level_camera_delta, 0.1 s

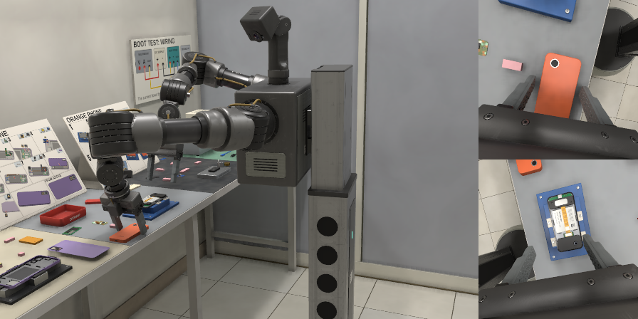R -268 496 1756, -14 94 -32, -91 0 41, 80. L -332 579 1529, 14 94 31, 91 0 -42, 74. Base. Camera 1396, -1 24 97, 100 3 0

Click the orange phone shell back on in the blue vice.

R534491543500500499500 L500501500500500500466 B500500500
